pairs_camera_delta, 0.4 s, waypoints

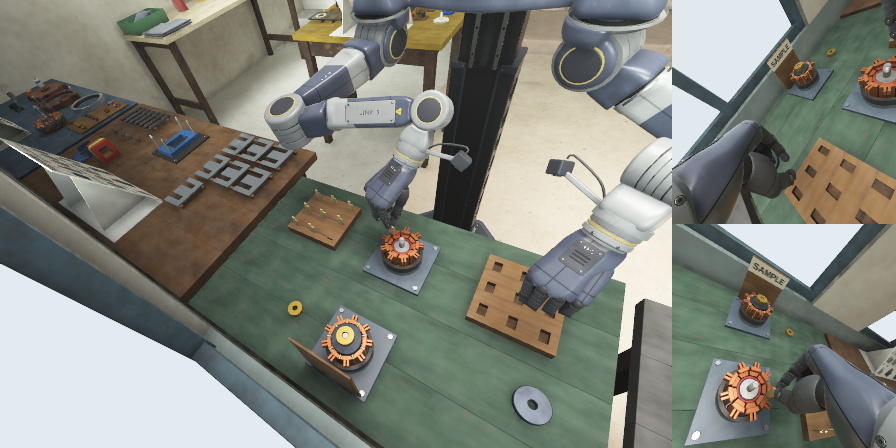R 119 -5 657, 16 64 75, -83 49 -24, 0, tips 15 41 124, 16 54 126, 7 45 64, -10 42 57, -22 42 52. L 329 116 498, 17 61 77, 83 -51 22, 5, tips 15 -33 124, 16 -61 125, 7 -44 74, -10 -40 66, -22 -39 60. Base. Camera 1441, -17 -62 -77

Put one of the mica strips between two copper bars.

R: position x=+1 y=-1 z=+1 rotation rx=-3.1 ry=-1.5 rz=+1.2 thumb thumb_x=+2 thumb_y=+8 thumb_z=-3 index index_x=+1 index_y=-8 index_z=-3 middle middle_x=+0 middle_y=+0 middle_z=+0 ring ring_x=+0 ring_y=-1 ring_z=+0 little little_x=+1 little_y=-1 little_z=+1 | L: position x=+0 y=+0 z=+0 grip=-1 thumb thumb_x=+0 thumb_y=+0 thumb_z=+0 index index_x=+0 index_y=+0 index_z=+0 middle middle_x=+0 middle_y=+0 middle_z=+0 ring ring_x=+0 ring_y=+0 ring_z=+0 little little_x=+0 little_y=+0 little_z=+0 | base forward=+0 left=+0 turn_left=+0.0
